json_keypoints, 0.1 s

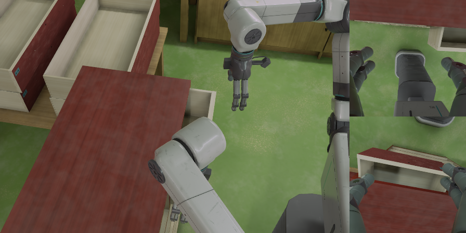R 443 -246 1276, 0 0 -100, -26 97 0, 103, tips 0 -61 146, 12 59 147, -12 59 147. L 540 132 1309, 11 -5 -99, 2 -100 5, 103, tips 0 61 146, 12 -59 147, -12 -59 147. Camera 497 510 2077, 10 -61 -78, -98 -18 1
{"right": {"points": [443.0, -245.7, 1395.7, 458.6, -305.3, 1275.7, 426.7, -186.4, 1275.7], "thumb": [0.0, -60.9, 145.8], "index": [11.5, 59.3, 147.0], "middle": [-11.5, 59.3, 147.0]}, "left": {"points": [526.4, 138.1, 1428.3, 541.0, 70.9, 1312.3, 538.9, 193.7, 1306.1], "thumb": [0.0, 60.9, 145.9], "index": [11.5, -59.2, 146.9], "middle": [-11.5, -59.2, 146.9]}}

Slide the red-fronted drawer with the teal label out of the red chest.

{"right": {"points": [461.6, -241.9, 1365.0, 487.5, -289.5, 1245.0, 434.8, -194.4, 1245.1], "thumb": [0.0, -55.9, 145.8], "index": [11.5, 48.3, 147.0], "middle": [-11.5, 48.3, 147.0]}, "left": {"points": [517.2, 105.1, 1393.5, 544.8, 38.9, 1283.0, 542.0, 146.9, 1271.0], "thumb": [0.0, 55.9, 145.9], "index": [11.5, -48.2, 146.9], "middle": [-11.5, -48.2, 146.9]}}
